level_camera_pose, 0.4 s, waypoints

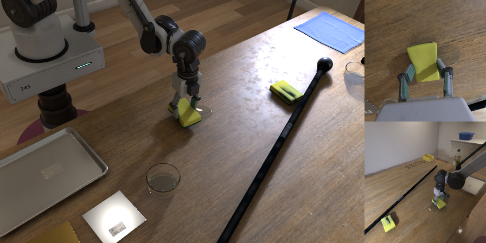R 52 791 820, 0 100 0, 85 0 52, 55. Base. Camera 829, 4 72 70, 100 -6 0
R513698455500600500585500552055 B500500500

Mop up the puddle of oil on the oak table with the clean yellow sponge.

R517703457500600500585500552055
